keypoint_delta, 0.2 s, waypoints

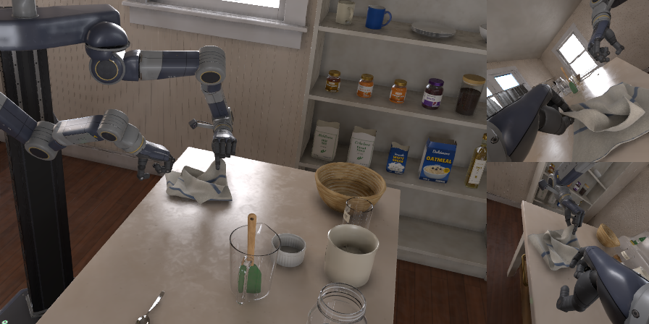R -193 815 1365, 7 100 4, 83 -9 55, 25, tips 17 19 106, 16 74 108, 6 43 74, -10 41 66, -21 39 60. L -17 844 1502, 4 72 -69, -5 70 72, 0, tips 14 -41 123, 17 -52 125, 7 -45 62, -10 -43 56, -22 -41 51. Camera 904, 4 48 88, 100 -7 0

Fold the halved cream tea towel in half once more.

R500500500496501498504500502t500500500i500500500m500500500r500500500l500500499 L499513503501500501501500501t507463477i509540473m500501501r500500500l501500500
